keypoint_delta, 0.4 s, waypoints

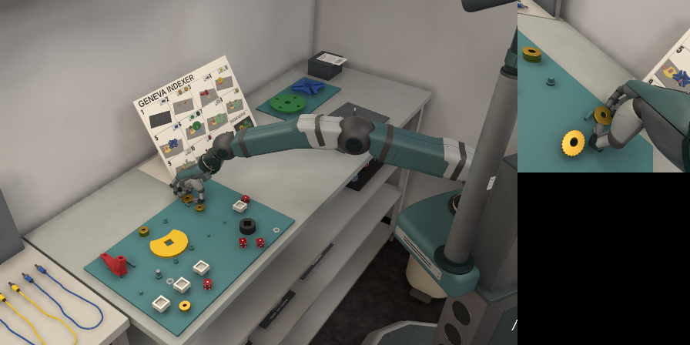R -221 956 1134, -9 98 -17, -88 0 47, 21, tips 17 22 106, 17 73 107, 6 44 74. Base. Camera 960, 0 60 80, 100 1 0

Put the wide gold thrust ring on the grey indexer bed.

R500502500483500509516500491t501508498i501493498m500500495
